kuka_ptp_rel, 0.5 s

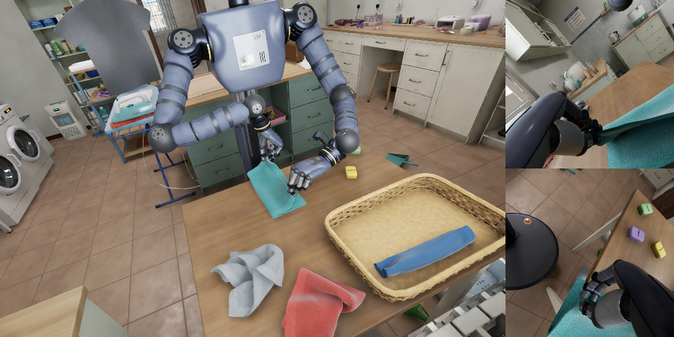R joints 43 33 -79 127 47 -86 -2, 299 -67 65, 2 -42 -91, 5 91 -41, 0, tips 16 40 124, 25 56 125, 7 54 124, -10 43 56, -22 42 51. L joints 33 15 -44 75 92 -53 -70, 517 -65 67, 5 -50 -87, -8 86 -50, 0, tips 17 -40 125, 26 -50 126, 6 -45 123, -10 -43 56, -22 -42 51. Torso joints 818. Base. Camera 1017 -300 584, -78 19 -59, 34 93 -15

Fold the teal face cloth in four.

R: PTP_REL {A1 -0.89, A2 -6.90, A3 -3.93, A4 -7.75, A5 -4.03, A6 -2.41, A7 1.15}
R: GRIP(0.0)
L: PTP_REL {A1 -3.46, A2 -1.20, A3 4.62, A4 -7.43, A5 7.35, A6 -2.71, A7 -13.73}
